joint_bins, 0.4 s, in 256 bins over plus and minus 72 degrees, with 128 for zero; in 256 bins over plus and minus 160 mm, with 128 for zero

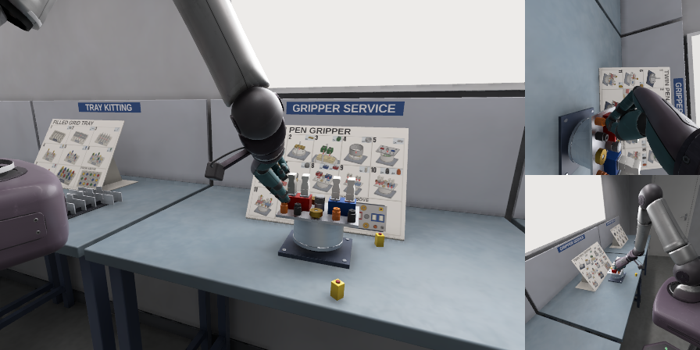R joints 17 38 -16 118 -75 -47 -13, 518 -135 128, 50 -28 -82, 49 87 0, 0, tips 12 42 123, 18 46 124, 6 44 72, -10 40 64, -21 39 58. Torso joints 787. Base. Camera 38 -441 311, 78 58 -23, 60 -80 1

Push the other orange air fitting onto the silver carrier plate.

128 127 128 128 127 128 129 0 128 128 128 129 127 127 129 128 125 128 128 125 128 128 126 128 128 128 128
